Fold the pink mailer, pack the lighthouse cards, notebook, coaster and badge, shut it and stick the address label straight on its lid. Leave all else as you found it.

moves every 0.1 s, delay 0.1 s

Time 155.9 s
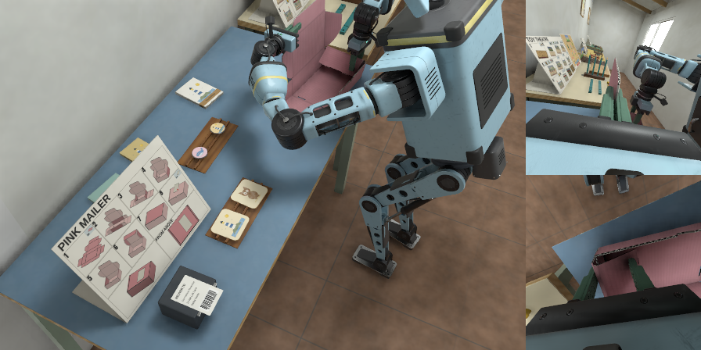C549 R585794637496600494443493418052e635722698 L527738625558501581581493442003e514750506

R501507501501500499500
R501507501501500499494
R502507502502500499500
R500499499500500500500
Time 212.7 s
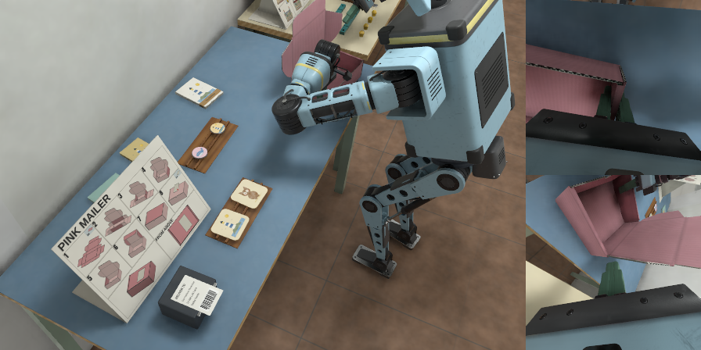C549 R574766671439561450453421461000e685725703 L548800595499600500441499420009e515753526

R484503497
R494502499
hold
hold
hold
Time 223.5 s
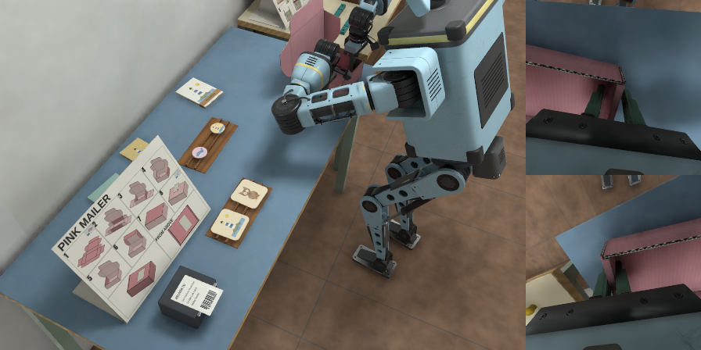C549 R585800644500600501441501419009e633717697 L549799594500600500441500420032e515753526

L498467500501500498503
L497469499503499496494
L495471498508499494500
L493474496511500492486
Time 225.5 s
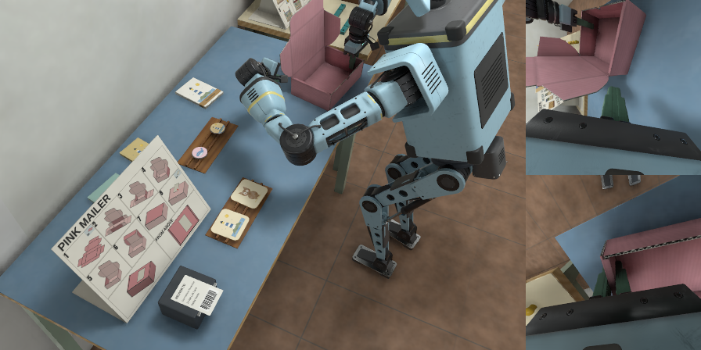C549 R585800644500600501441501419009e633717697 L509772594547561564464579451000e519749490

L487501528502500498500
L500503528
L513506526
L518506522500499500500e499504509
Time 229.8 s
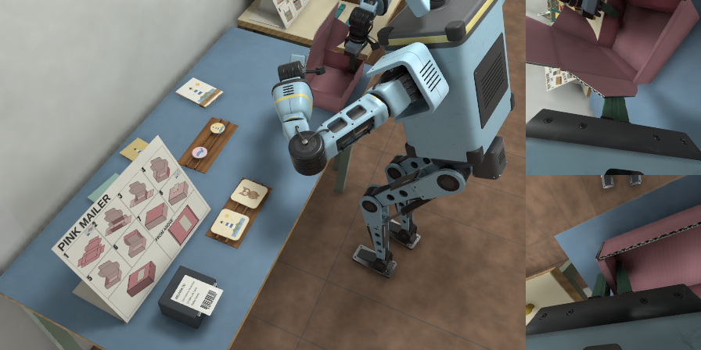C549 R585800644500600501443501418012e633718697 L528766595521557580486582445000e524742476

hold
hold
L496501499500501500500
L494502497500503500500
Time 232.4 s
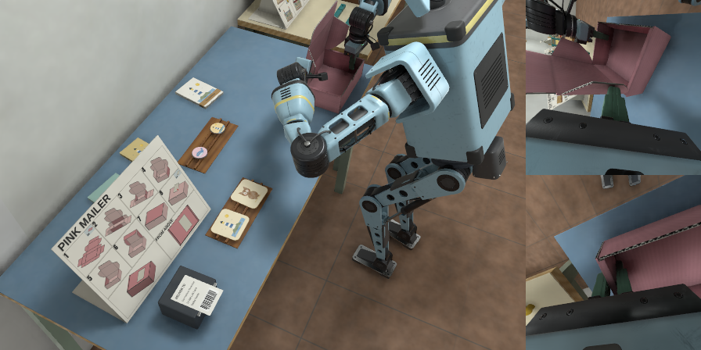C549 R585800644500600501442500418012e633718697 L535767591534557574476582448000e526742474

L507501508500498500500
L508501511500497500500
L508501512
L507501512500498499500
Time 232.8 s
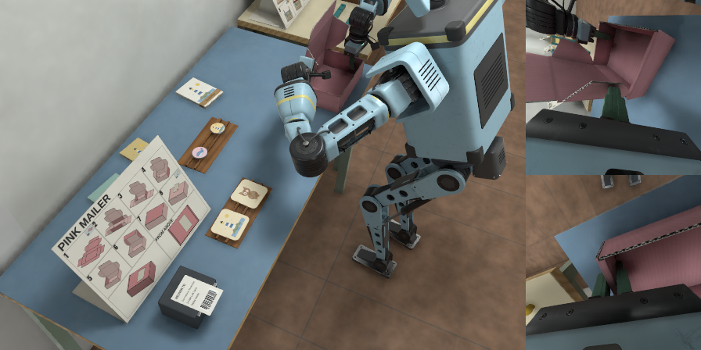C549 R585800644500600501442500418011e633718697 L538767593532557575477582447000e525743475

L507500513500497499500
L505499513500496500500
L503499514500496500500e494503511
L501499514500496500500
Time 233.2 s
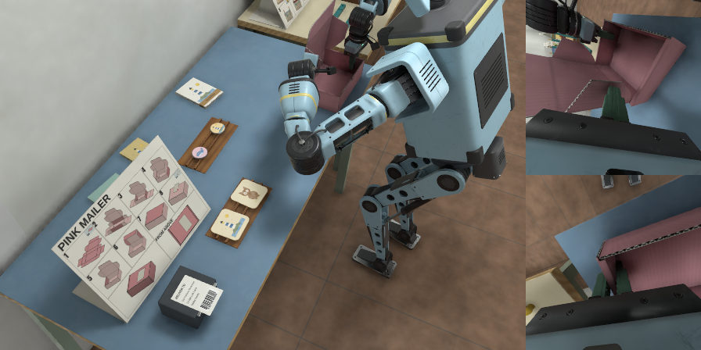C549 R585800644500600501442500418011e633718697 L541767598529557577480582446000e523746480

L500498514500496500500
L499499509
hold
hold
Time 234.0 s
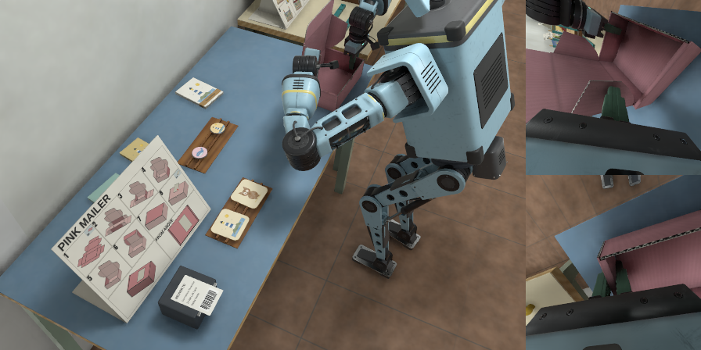C549 R585800644500600501442500418011e633718697 L541766603524557579483582445000e521748485

L495499513500493500500
L495499513500492500500
L494499514500491500500
L494500514501491500500
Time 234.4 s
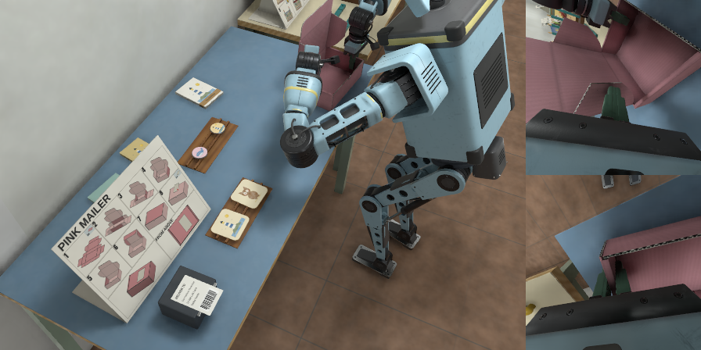C549 R585800645500600501442501419009e633718697 L539765608515557580489582444000e520750489

L493501514501491500500
L493501513500490500500
L493502513499490500500
L494503513500491500500
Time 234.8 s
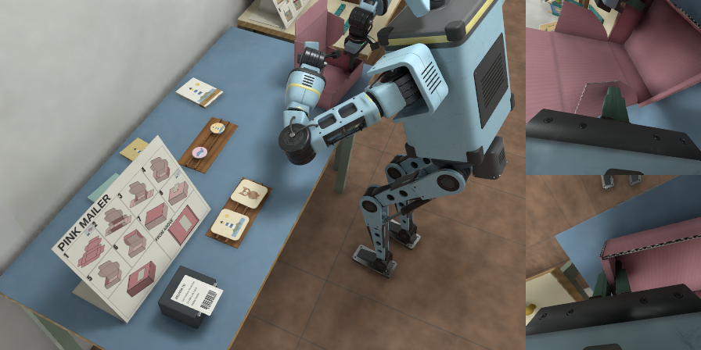C549 R585800645500600501441501419009e633718697 L536765614503557582497582443000e519754495

L496503509500495500500
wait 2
L499501501
hold
L498501503
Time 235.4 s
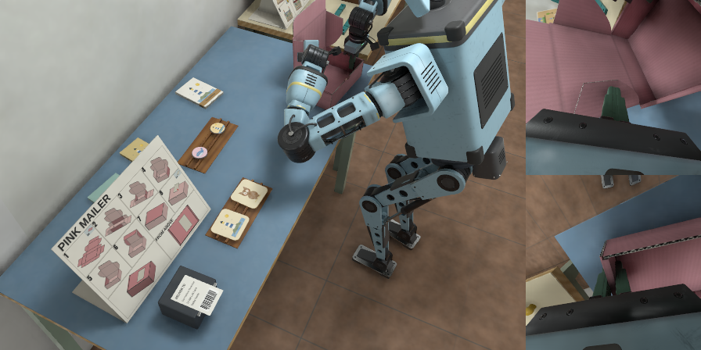C549 R585800645500600501441501419009e633718697 L535766617498557582501582443000e519757500

L497501506
L496501507
L496501507
L497501506
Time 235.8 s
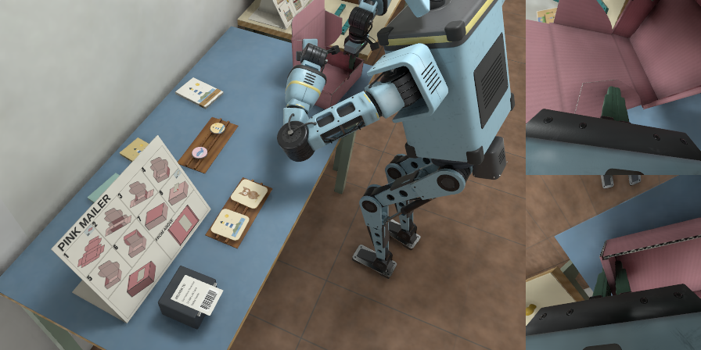C549 R585800645500600501441501419009e633718697 L534766618498557582501582443000e519757501

L497501506500499500500
L497501507
L496501507
L497501507
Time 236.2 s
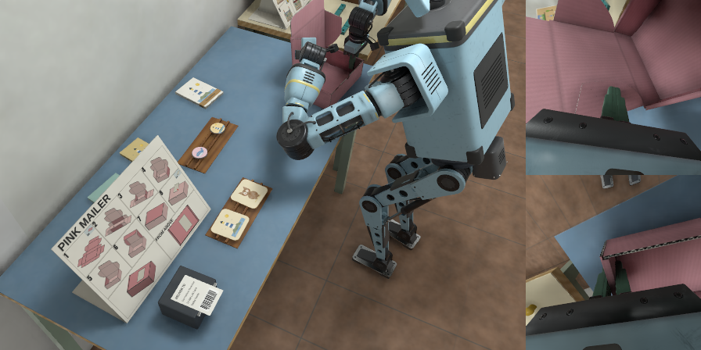C549 R585800645500600501441501419009e633718697 L533766621497557582501582443000e519757503

L497501506
L497501507
L497501507
L498501507
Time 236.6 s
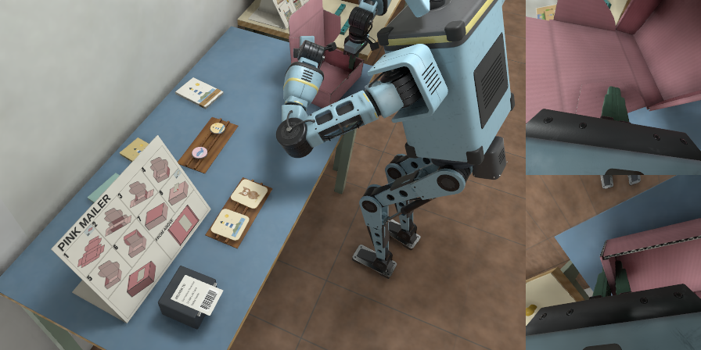C549 R584800645500600501441501419009e633718697 L532766623497557582501582443000e518758506

L498501506
L498501505
L498501503
hold
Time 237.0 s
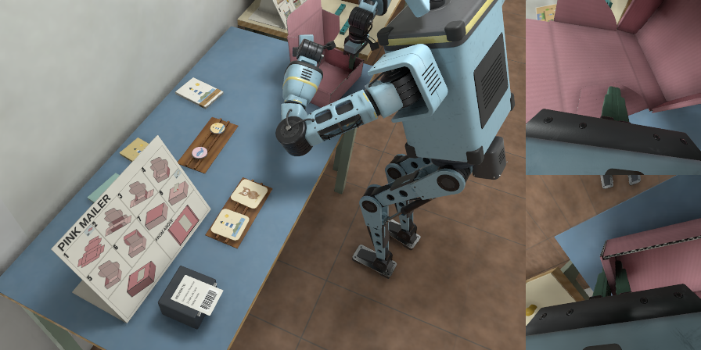C549 R584800645500600501441501419009e633718697 L531766625497557582501582443000e518758508

hold
L505500492500503499500
L511500483500506499500
L510500479500509500500
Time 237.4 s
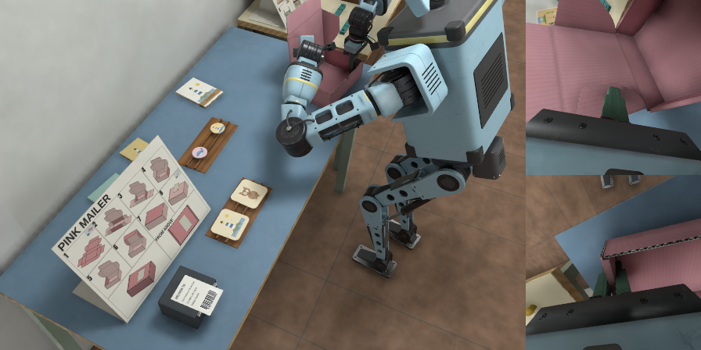C549 R584800645500600501441501419009e633718697 L533766622500557582500582443000e518758506

L506501478500511500500e500484473
L501502478499512500500
L496502478499512500500
L492501480500511500500
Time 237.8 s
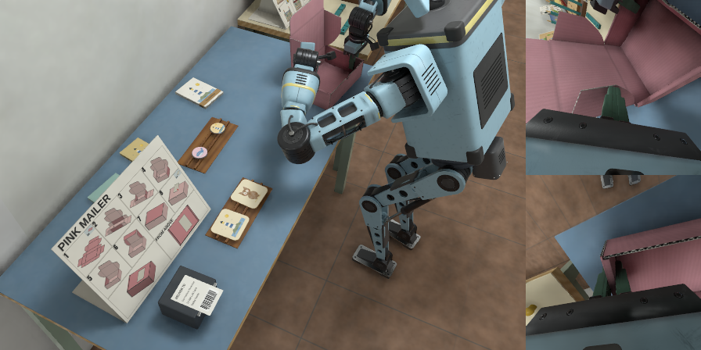C549 R584800645500600501441501419009e633718697 L535766613513558581491582443000e518752495

L488500481500510500500
L484500484498508500500
L481501486496507501500
L482501486494508502500
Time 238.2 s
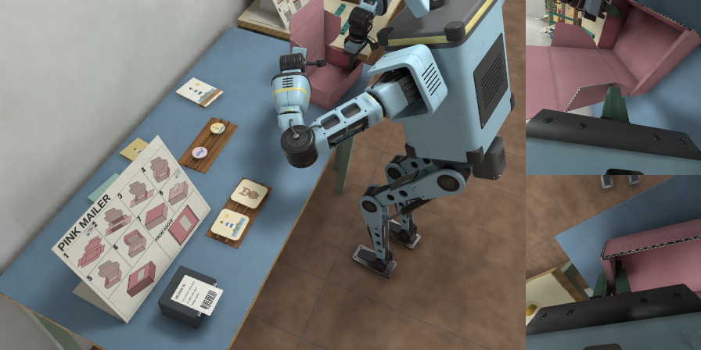C549 R584800645500600501441501419009e633718697 L529766605523559577483581444000e520747487

L484500483493510503500
L486498481492510503500
L488497479492510504500
L491496476492510504500
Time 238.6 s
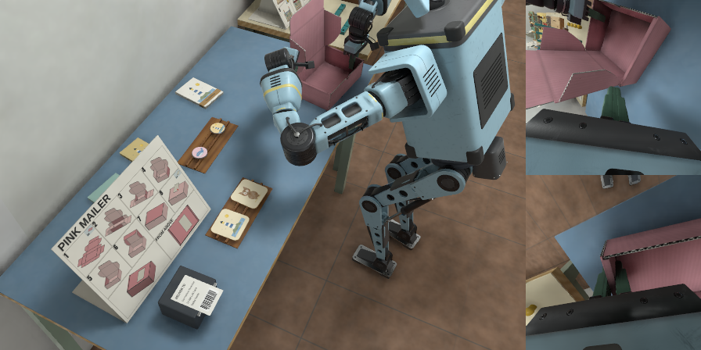C549 R584800645500600501441501419009e633718697 L523766597531567567471574439000e519744486

L493494477492510503500
L496496486
L498499495498502501500
hold
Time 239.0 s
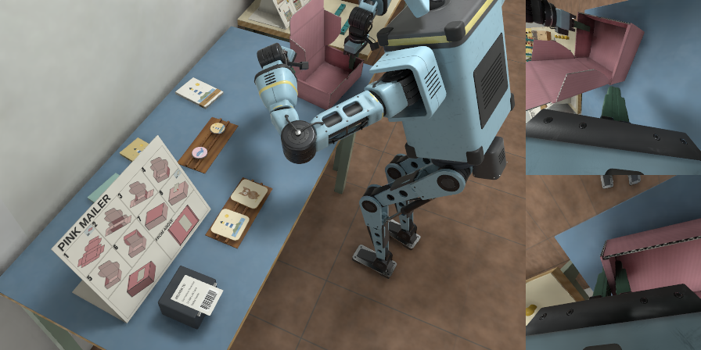C549 R584800645500600501441501419009e633718697 L520764589535574558462567437000e519740485

hold
R501502499 L489504507495500502514
R502497499 L478508512491500505528e489499526
R501491500 L475509514490499506500
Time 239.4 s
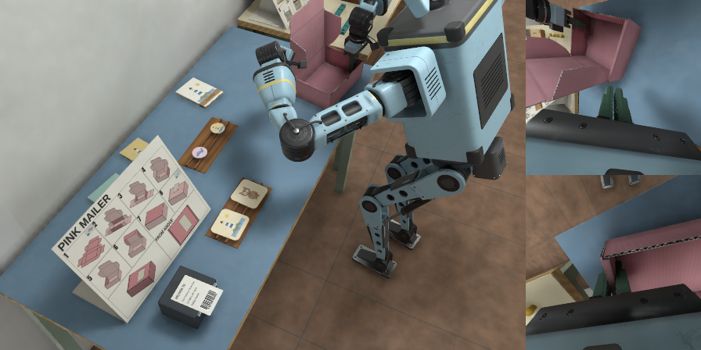C549 R585800644500600501441501419009e633718697 L517765591533578554459563434011e518741487

R500488500 L476509512489499506522
R499489500500503500500 L476510511489499506500
R498489501500506500500 L475508512489499506514
R498492502500508501500 L475509512489499506500
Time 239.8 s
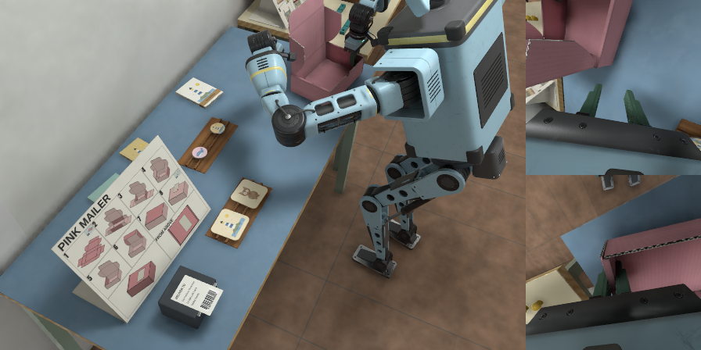C549 R585796645501600501439502421009e634715697 L506769596525588541455548425047e513740500

R498494501499508501500 L475509512489500507514
R498497501499508501500 L475508511489500507500
R498499502500508501500 L476507511490499506514
R498500502500507500500 L476508511490499506500
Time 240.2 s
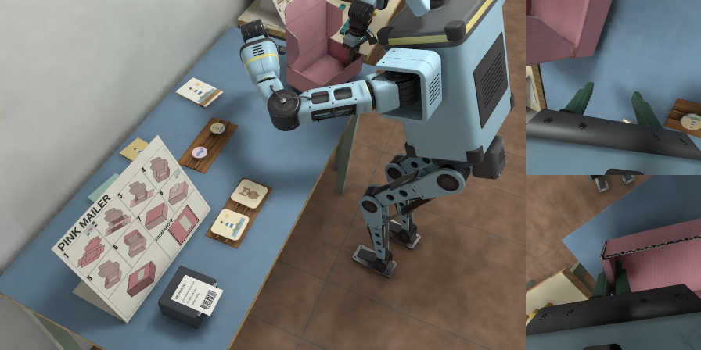C549 R584794645501600501430501429009e634714698 L496772601517595526452531418075e510738514

R498499501500507500500 L476508511489499507515
R498499501500508501500 L475507512489500507500
R498499501500508501500 L475507512490500506514
R498500501500507501500 L475507511490499506500
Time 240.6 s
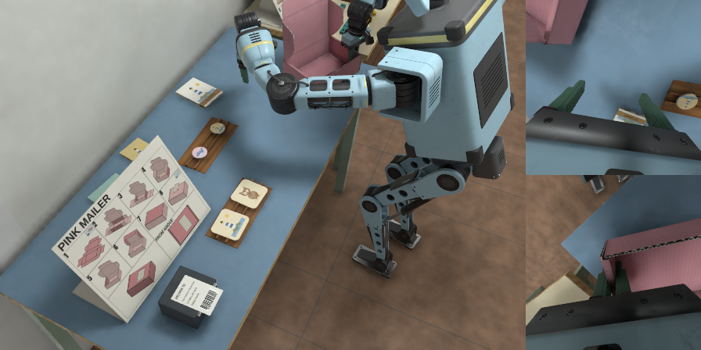C549 R583793646501600501422501438009e634715698 L485775607508599511450513414103e510734528

R497500501500507500500 L477507510490499506500
L486504506493500504500
L495501502498500502500
R500500499500500501500
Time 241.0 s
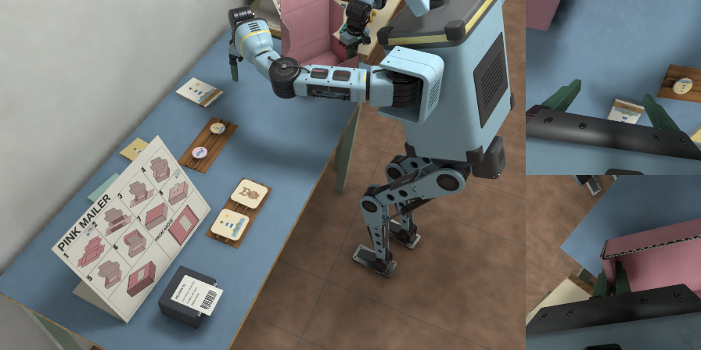C549 R582793646501600501417502444009e634715697 L478777610501600499451500413110e512731542

hold
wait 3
R500499500
R501499500 L501500500
hold
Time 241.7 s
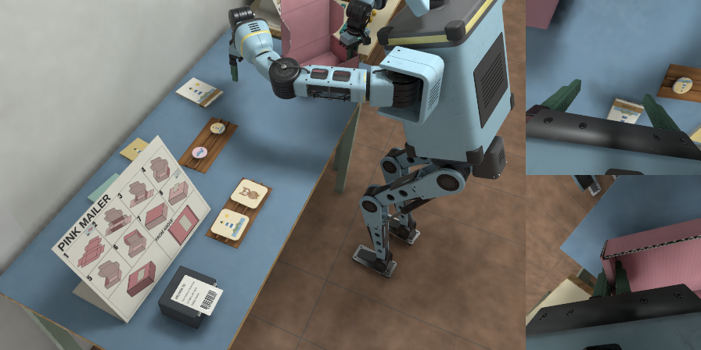C549 R582793646501600501417501444009e634715698 L478777610501600500451500413110e512731541

hold
hold
B501502500
B504507498
B509513496
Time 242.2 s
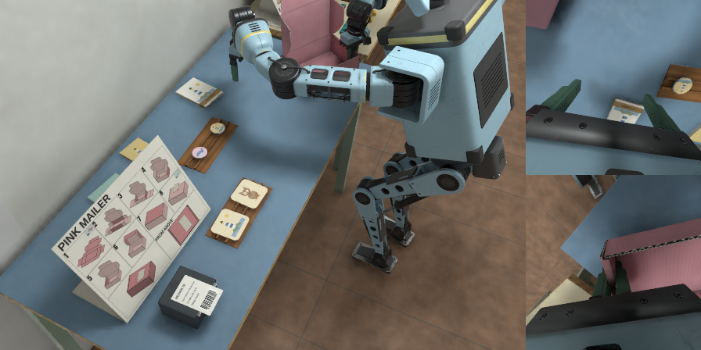C549 R583793646501600501417501444009e634715698 L478777610501600500451500413110e512731541

R498500499 L498501499 B514519493
B518525491
B522529489
B524532489
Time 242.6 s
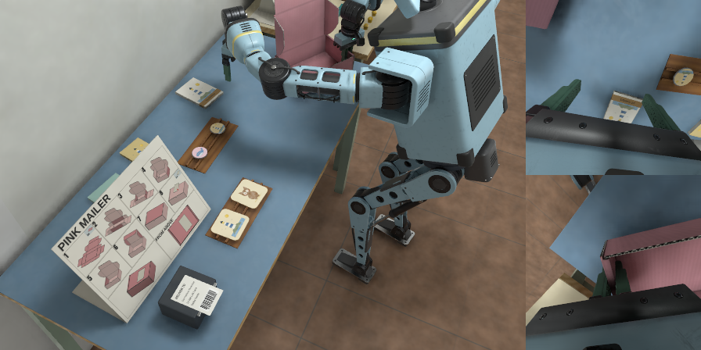C549 R575793644501600501416501446009e628715695 L470777610501600500449500414110e503731541

B524534488
B524534488
B524533488
B522530489
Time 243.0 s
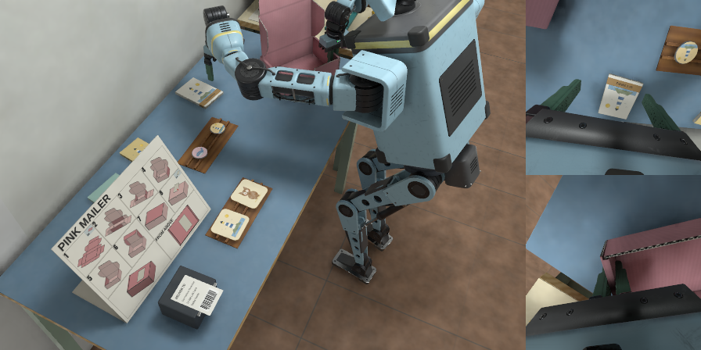C549 R561793641501600501414501449009e616715690 L454777611501600500446500416110e485731541

B519526491
B515521493
B510515495
B505508497
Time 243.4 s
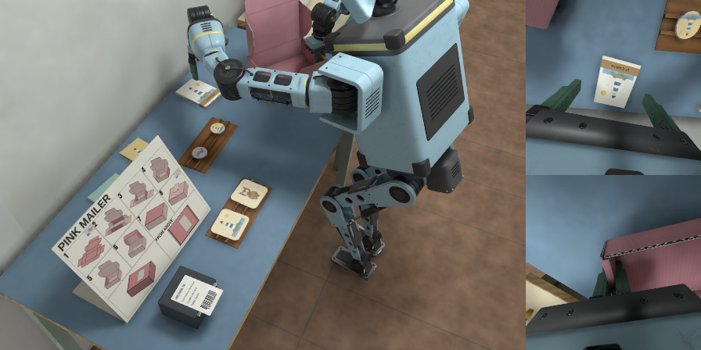C549 R549793639501600501413501451009e605715686 L442778612501600500444500417110e471731541

hold
hold
hold
hold
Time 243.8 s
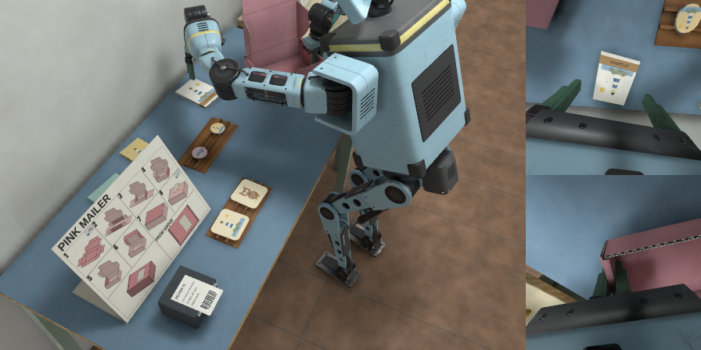C549 R548793639501600501413501452009e604715686 L440777612501600500443500418110e468731541

hold
R500505500 L496508502
R501510500 L493516504500501500500
R501513500 L491520504
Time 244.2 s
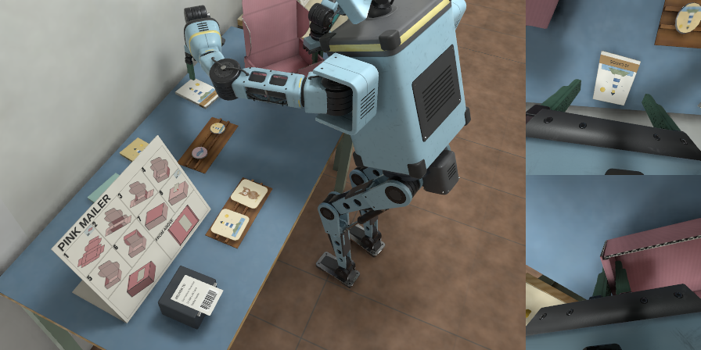C549 R548794639501600501413501452009e604715686 L440778612501600500443500418110e469731541

R500512500 L490520504500501501500
R500510500 L491520504500501501500
R500507500500500500523 L492518504
R500504500 L495511502500501500500
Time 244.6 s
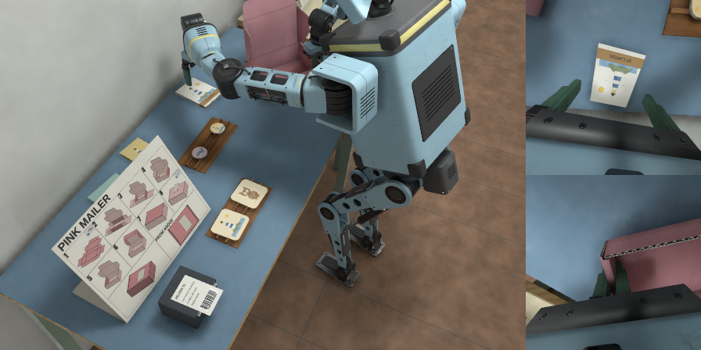C549 R548799639501600501413501452009e603718686 L436787614500600500442500419110e471734546

hold
hold
L500500500
hold
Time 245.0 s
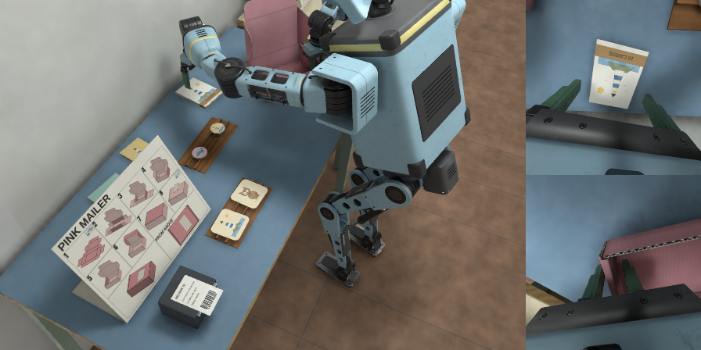C549 R548800639501600501413501452032e603719686 L434790615500600500441500419110e472735547

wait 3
L501500501
R501499500
hold
R500500500
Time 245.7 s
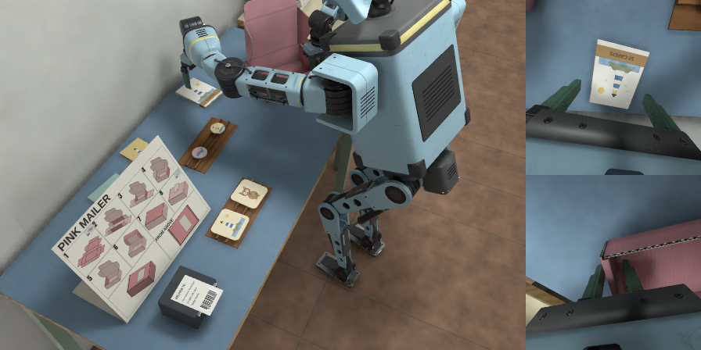C549 R548800639501600501413501452032e603719686 L435790615500600500441500419110e472735548

hold
R500498500
R500486501 L500505500
R500472501 L499510500
R500467500499500502500 L499514500
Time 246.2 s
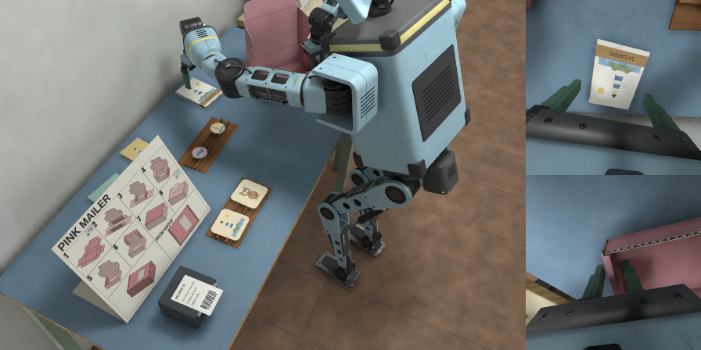C549 R548796639501600501413501452032e604718686 L435791615500600500441500419110e472735548

R501468501497500504497e516483503 L499514500
R504470503495500508507 L500513500
R507472506493500512491 L501513500
R511481510492500513500 L501514500
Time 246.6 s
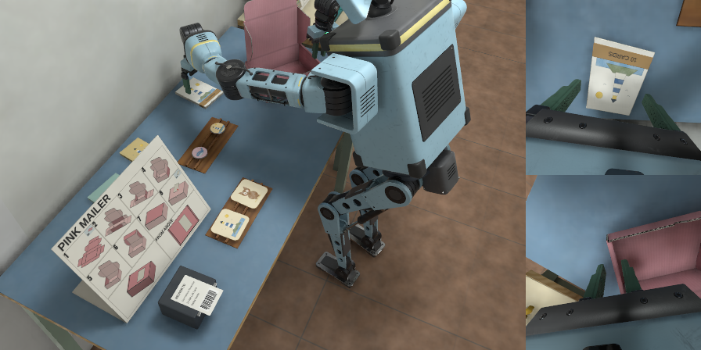C549 R549782640492600496413491452029e612711688 L434797615500600500441500419110e473737549

R514488514492500513485 L500513500
R517493518492500513500 L500508501
R520496521492500513490 L500503500
R521497523493501513500
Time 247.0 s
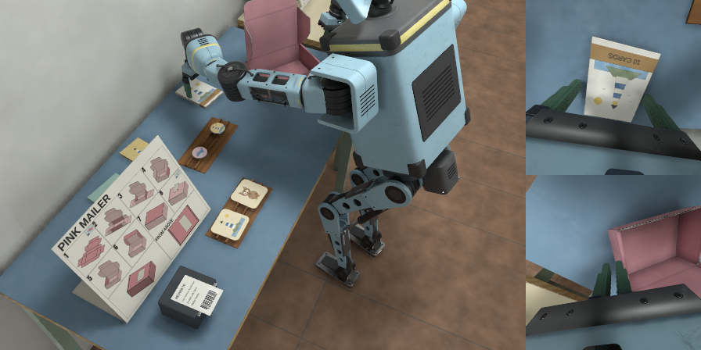C549 R556777647472595484417468454004e636714690 L434802615500600500441500419110e474740549

R520498525493501513500
R518500525493500512500
R516502525494500511500
R513505527494500510500
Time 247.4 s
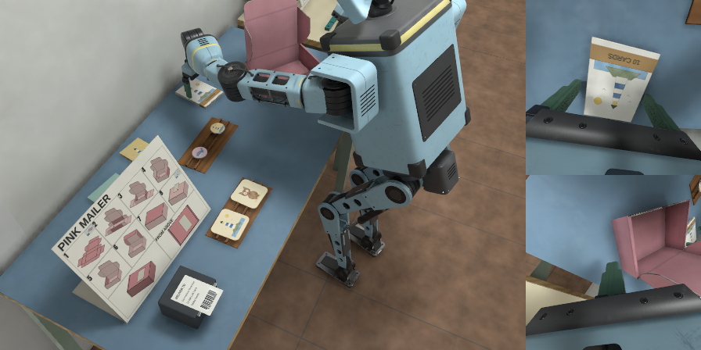C549 R564777657455586475425449459000e663720684 L434802615500600500441500419110e474740549

R510508527495500509500
R506506518497500506500
hold
R500500501
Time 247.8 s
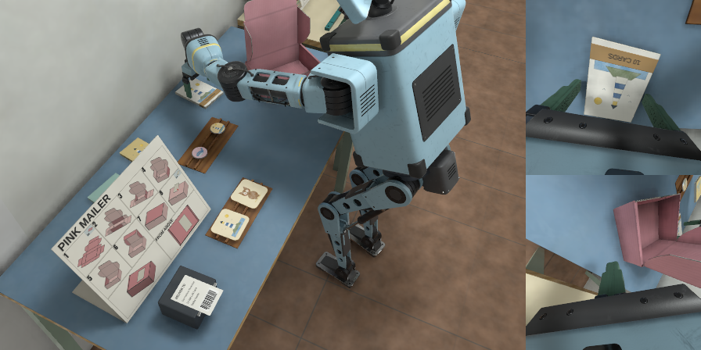C549 R568779666446578470431438462000e674722678 L434802615500600500441500419110e474740549

hold
R500500500
L499500499
L498501497
L498502497
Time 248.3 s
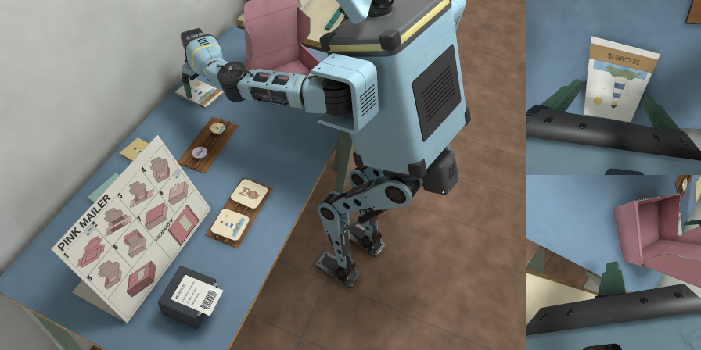C549 R568779666446579471431438462000e674722678 L434802615500600500441500419110e474740549

L499503499
L500504501
L501505501
L500506500
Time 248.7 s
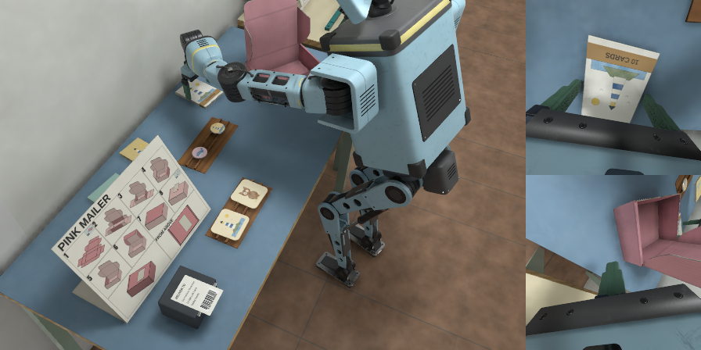C549 R568779666446579471431438462000e674722678 L434803614500600500441500419110e474740549

L499506499
L500506500
L500506500
L500504500
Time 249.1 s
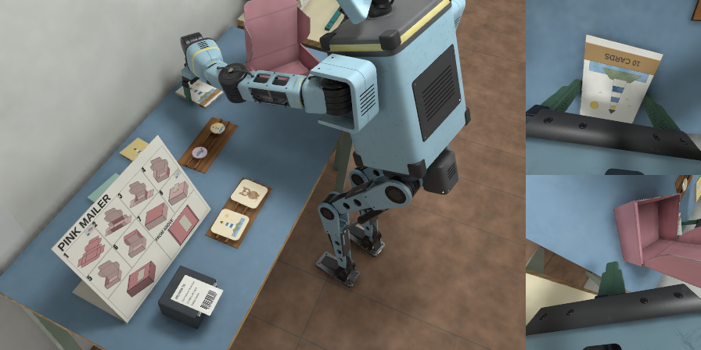C549 R568779666446579471431438462000e674722678 L434806614500600500441500419110e474741549

L500502500
hold
hold
L500500500500500500494
hold
